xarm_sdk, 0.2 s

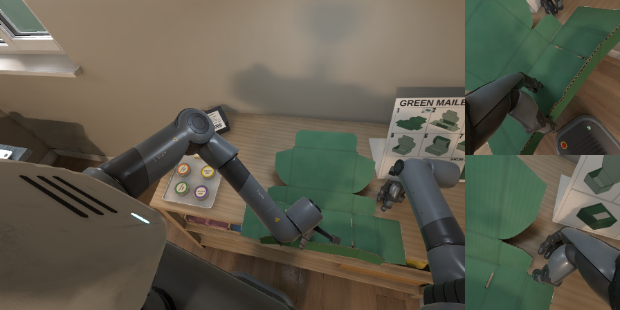R 577 -322 818, -53 17 -83, 84 5 -53, 34, tips 17 21 123, 26 72 125, 6 72 125, -13 40 67. L 367 -119 822, -39 2 -92, -92 6 39, 85, tips 19 -6 125, 29 -106 123, 6 -108 124, -13 -40 67. Base. Camera 112 -113 1649, 45 36 -82, 44 -89 -15
right.set_servo_cartesian([577.1, -322.5, 817.5, -147.2, -9.6, 87.1])
right.set_gripper_position(300)
right.move_thumb(16.8, 21.4, 123.4)
right.move_index(25.8, 71.7, 124.9)
right.move_middle(5.6, 72.0, 124.7)
right.move_ring(-13.1, 40.1, 66.7)
left.set_servo_cartesian([366.6, -119.1, 822.3, 156.8, -0.3, -93.7])
left.set_gripper_position(752)
left.move_thumb(19.2, -5.7, 124.8)
left.move_index(29.1, -106.0, 123.5)
left.move_middle(5.6, -108.3, 124.3)
left.move_ring(-13.1, -40.3, 66.8)
base.move(0.0, 0.0, 0.0)

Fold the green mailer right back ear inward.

right.set_servo_cartesian([566.7, -298.9, 814.5, -148.1, -9.4, 86.6])
right.move_thumb(17.0, 21.4, 123.7)
right.move_index(26.3, 71.8, 124.9)
right.move_middle(5.6, 71.6, 124.8)
right.move_ring(-13.2, 40.1, 67.2)
left.set_servo_cartesian([365.3, -118.1, 814.2, 154.6, -0.7, -93.9])
left.set_gripper_position(792)
left.move_thumb(19.3, -6.9, 125.2)
left.move_index(29.4, -105.8, 123.8)
left.move_middle(5.6, -120.7, 121.9)
left.move_ring(-13.1, -40.3, 66.2)
